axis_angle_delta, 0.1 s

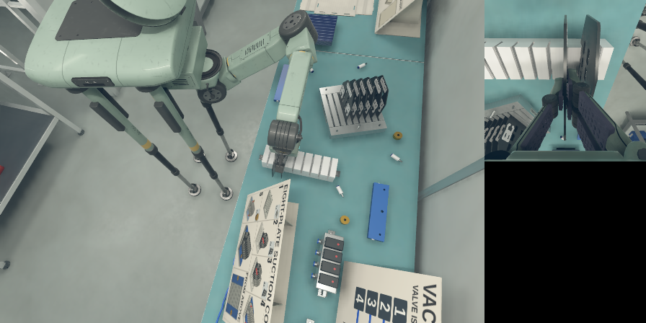R 515 -255 136, 5 25 -97, -98 20 0, 2. Base. Camera 501 -627 947, -15 37 -91, 99 8 -13

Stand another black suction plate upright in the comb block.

position: 0.0 0.0 1.5; rotation: 0.93 -0.37 -0.02 0.1; gripper: 0.0
base: 0.0 0.0 0.0
